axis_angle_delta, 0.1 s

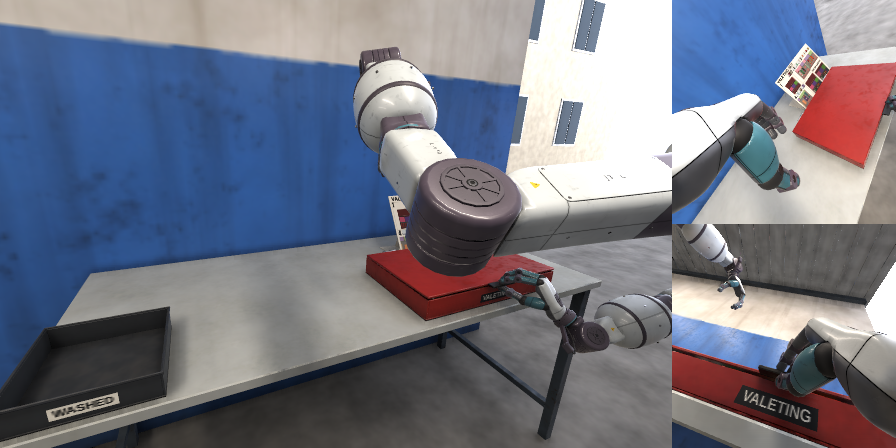R 504 76 898, 89 45 -7, 7 1 100, 4, tips 22 46 154, 30 71 154, 6 71 154. L 617 489 1272, -1 -1 -100, -82 58 0, 76, tips 21 -10 153, 30 -106 155, 6 -106 155. Base. Camera -117 974 1361, 87 -40 -28, -41 -91 2

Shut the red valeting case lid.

right position: 0.2 -0.1 -0.3; rotation: 0.16 -0.89 0.43 0.4; gripper: 0.0; thumb: 0.1 0.9 -0.3; index: 0.0 -0.1 0.0; middle: 0.0 -0.5 -0.2
left position: 0.0 0.0 0.0; gripper: 7.7; thumb: 0.0 0.0 0.0; index: 0.0 0.0 0.0; middle: 0.0 0.0 0.0
base: 0.0 0.0 0.0
